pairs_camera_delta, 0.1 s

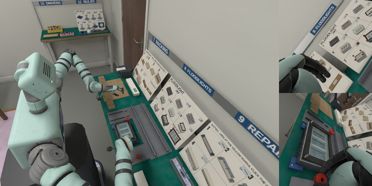R -76 312 900, -3 74 67, 14 -66 74, 18, tips 13 23 104, 18 53 105, 4 55 105. L -145 5 1145, 51 47 72, -83 49 27, 33, tips 13 -17 104, 18 -62 105, 3 -62 106. Base. Camera 920, 4 -74 -67

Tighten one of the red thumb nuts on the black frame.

R: position x=-17 y=-15 z=+9 rotation rx=+0.3 ry=-6.4 rz=-5.8 grip=-15 thumb thumb_x=+1 thumb_y=+13 thumb_z=-3 index index_x=+0 index_y=-8 index_z=-2 middle middle_x=+0 middle_y=-4 middle_z=-2 | L: position x=-3 y=+25 z=-9 rotation rx=-3.3 ry=-5.4 rz=+6.5 grip=+2 thumb thumb_x=+0 thumb_y=+0 thumb_z=+0 index index_x=+0 index_y=-1 index_z=+0 middle middle_x=+0 middle_y=-1 middle_z=+0 | base forward=+0 left=+0 turn_left=+0.0
